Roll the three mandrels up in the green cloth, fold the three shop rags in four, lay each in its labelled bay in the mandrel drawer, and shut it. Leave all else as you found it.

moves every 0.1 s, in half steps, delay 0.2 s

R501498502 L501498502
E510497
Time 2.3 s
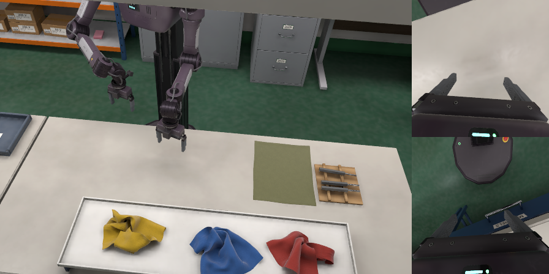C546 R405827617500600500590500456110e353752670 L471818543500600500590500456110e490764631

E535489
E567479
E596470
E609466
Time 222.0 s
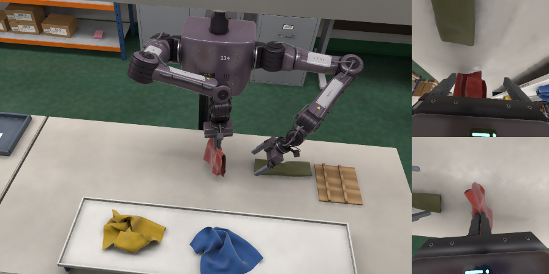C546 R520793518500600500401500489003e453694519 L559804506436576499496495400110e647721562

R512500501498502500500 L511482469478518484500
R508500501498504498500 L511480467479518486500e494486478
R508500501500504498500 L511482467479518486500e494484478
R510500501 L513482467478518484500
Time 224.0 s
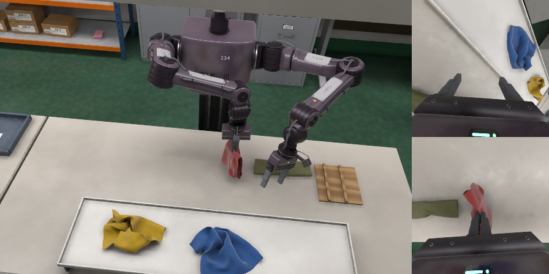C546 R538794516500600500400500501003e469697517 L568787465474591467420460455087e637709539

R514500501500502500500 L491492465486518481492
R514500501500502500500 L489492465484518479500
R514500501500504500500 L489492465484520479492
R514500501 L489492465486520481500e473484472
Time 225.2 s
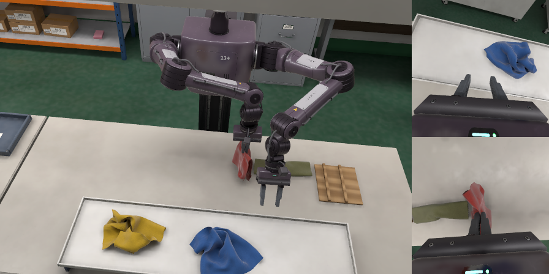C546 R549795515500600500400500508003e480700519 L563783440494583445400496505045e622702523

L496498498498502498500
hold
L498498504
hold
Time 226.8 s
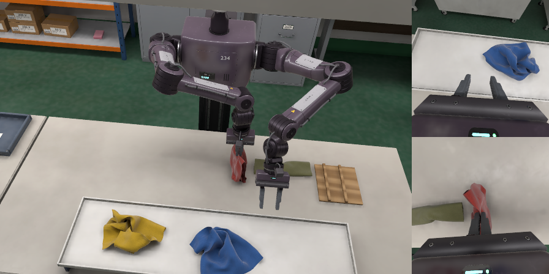C546 R541801516505600500401505509003e468703516 L562783438495582443400500509045e621701522

R470504503499500490500e454502499
R470506505499500492500
R470510505499500492500
R470512503499500488500
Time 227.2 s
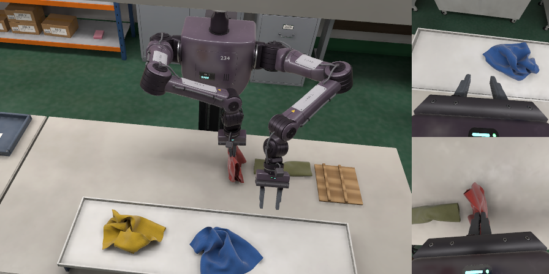C546 R534803516512599499401512509003e458703515 L562783438495582443400500509045e621701522

R470514503499500488500
R470514505499500488500
R473514507499500486500
R473516507499500486500
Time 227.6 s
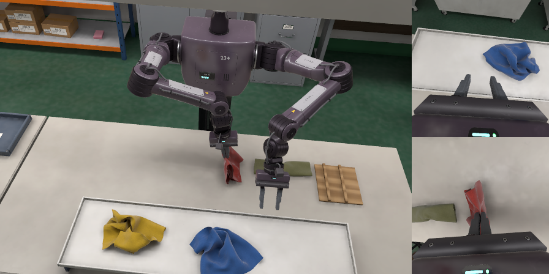C546 R529806517519598499402519509003e447706516 L562783438495582443400500509045e621701522

R473516507499500488500
R470516505499500488500
R470516503499500486500
R470516503499500486500
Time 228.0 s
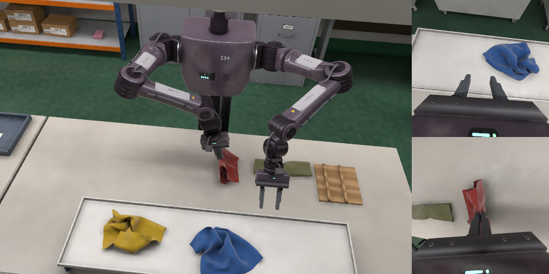C546 R522810518530595497405530508003e434710519 L562783438495582443400500509045e621701522

R470516503499500486500
R470518505499500488500
R472516503499500488500
R472516503499500486500
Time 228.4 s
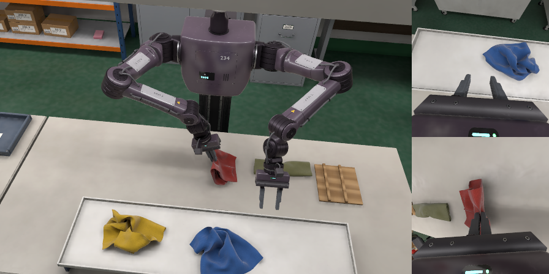C546 R516813518538592497408538508003e422714525 L562783438495582443400500509045e621701522

R474516505499500486500
R476514502499500486500
R478516502499500486500
R480516502496500484500
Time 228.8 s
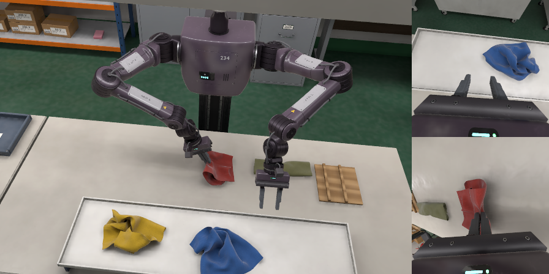C546 R510817518548588496413548508003e412719532 L562783438495582443400500509045e621701522

R478516504499500486500e464532540
R478514504499500486500e464530542 Le494496497
R478514504499500486500e468530543
R477516506499500486500e472530543
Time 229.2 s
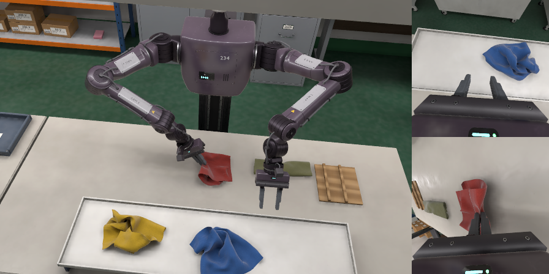C546 R505821518557582495419558507003e404725541 L562783438495582443400500509045e621701522

R477518506499500486500e476524539
R476516504499500486500
R478514502499500486500
R482512502499500488500
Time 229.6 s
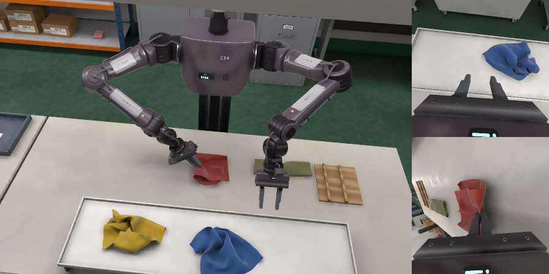C546 R501824519565576494424565506003e398730550 L562783438495582443400500509045e621701522

R488508503499500492500
R494504505
R498500502
hold
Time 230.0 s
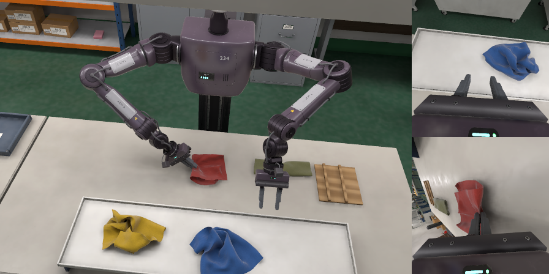C546 R497827519570571494429571506002e396731553 L562783438495582443400500509045e621701522

hold
hold
hold
R502498502
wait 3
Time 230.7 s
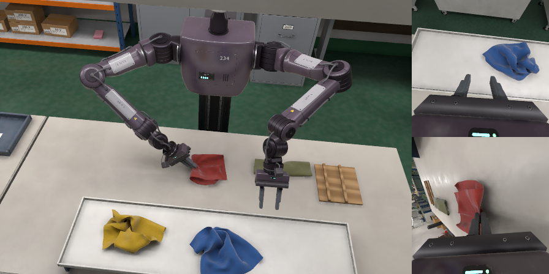C546 R497827519570571494429570506002e396731553 L562783438495582443400500509045e621701522

R500500502500500500514
R500500502500500500506
R502498502500500500508
R504496502
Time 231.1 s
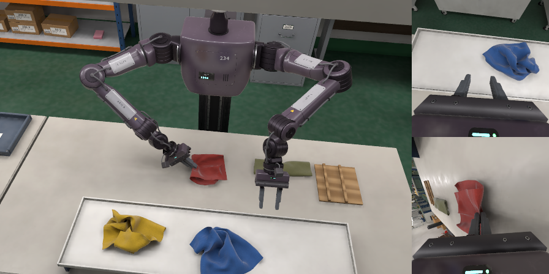C546 R498827519570571494429570506002e396731553 L562783438495582443400500509045e621701522

R504494502500500500512
R504494502
R500496502
R494498503
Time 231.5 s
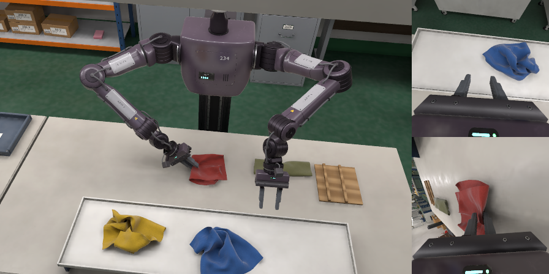C546 R498826519570571494429570506014e397731553 L562783438495582443400500509045e621701522

R486498503
R478498506
R477498506
R476498504e490504523
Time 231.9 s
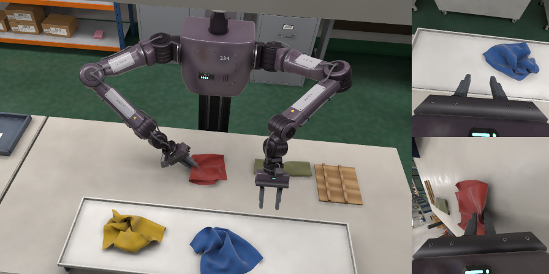C546 R495826520570571494429570506014e395730555 L562783438495582443400500509045e621701522

R476498504
R476498504
R474488503498500504509
R472474503501500510500
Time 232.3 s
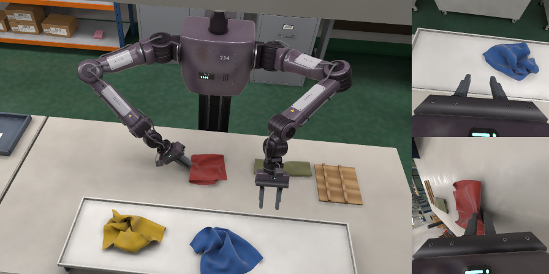C546 R490826520570571494429570506014e393730560 L562783438495582443400500509045e621701522

R472464505502500516520
R472458505502500518500
R476460504502500516516
R482470504501500514500
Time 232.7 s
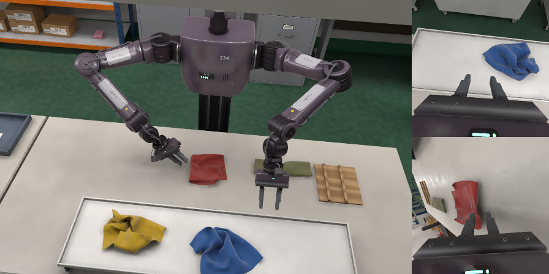C546 R484818521563578494422563507035e390725566 L562783438495582443400500509045e621701522

R490480503501500510500
hold
hold
R500500502
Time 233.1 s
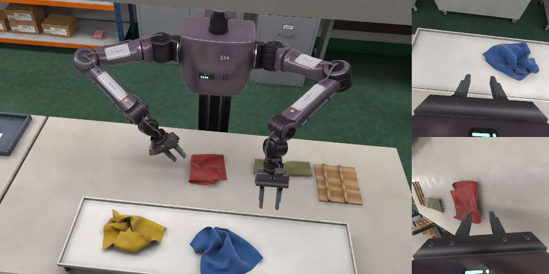C546 R481814521557582495418557507040e390722567 L562783438495582443400500509045e621701522

hold
R501494492498500500500
R500486476494500505500
R497476454491502509500
R495466432489504511500
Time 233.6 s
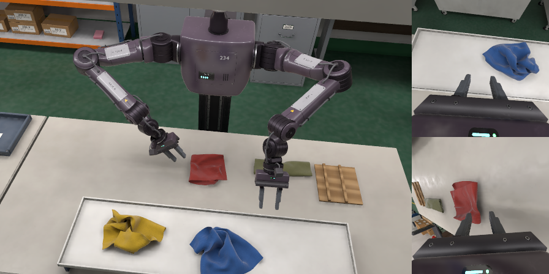C546 R481813518556583493417556506040e390722566 L562783438495582443400500509045e621701522

R494460422487504511500e514478460
R496460420485504514500e518474454
R494460420483504514500
R494460420485502514500
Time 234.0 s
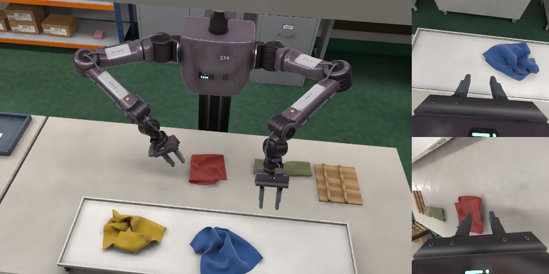C546 R480806504549586485414550504040e393718558 L562783438495582443400500509045e621700522

R494458420485504514500
R494456422485504514500
R494458422485502514504e528474459
R496466418485502514500e534474454
